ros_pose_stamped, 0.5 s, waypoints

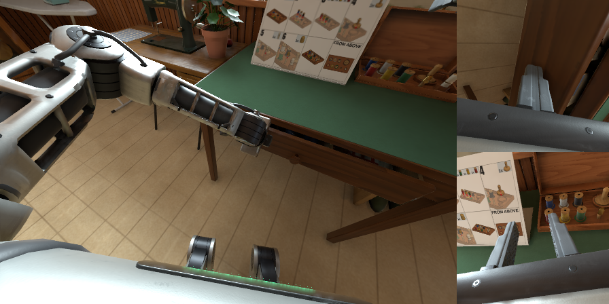R 637 -412 1039, 91 -18 -37, -19 -98 0, 40. L 487 -48 710, 60 -23 -77, 72 -27 64, 0. Base. Head 8 52. Camera 114 11 1102, 61 9 -79, 14 -99 0
right_pose: {position: {x: 0.6374, y: -0.4116, z: 1.0386}, orientation: {x: 0.825, y: -0.079, z: 0.557, w: 0.055}}
right_gripper: {position: 0.0405}
left_pose: {position: {x: 0.4866, y: -0.0479, z: 0.7095}, orientation: {x: 0.775, y: 0.533, z: 0.192, w: 0.280}}
left_gripper: {position: 0.0000}
base: {forward: 0.0000, left: 0.0000, turn_left: 0.000}
head: {pan: 0.139, tilt: 0.906}

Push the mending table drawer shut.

right_pose: {position: {x: 0.6378, y: -0.4118, z: 1.0379}, orientation: {x: 0.826, y: -0.079, z: 0.556, w: 0.055}}
left_pose: {position: {x: 0.5020, y: -0.0546, z: 0.7085}, orientation: {x: 0.775, y: 0.532, z: 0.195, w: 0.281}}
left_gripper: {position: 0.0005}
base: {forward: 0.0000, left: -0.0001, turn_left: 0.000}
head: {pan: 0.137, tilt: 0.906}
